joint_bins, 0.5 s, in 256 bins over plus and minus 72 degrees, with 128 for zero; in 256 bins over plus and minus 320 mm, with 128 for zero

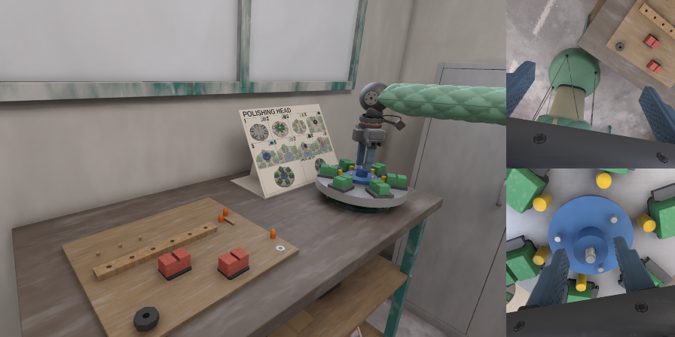R joints 90 118 -90 108 90 -89 140, 345 -864 121, 0 0 -100, -50 86 0, 48. L joints 118 25 -80 98 -61 107 -100, 638 -24 531, 0 0 -100, 0 -100 0, 110. Torso joints 640. Camera 272 71 401, 42 -84 -33, -89 -46 4

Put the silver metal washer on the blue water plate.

130 126 136 140 131 119 133 74 128 128 128 128 128 128 128 255 128
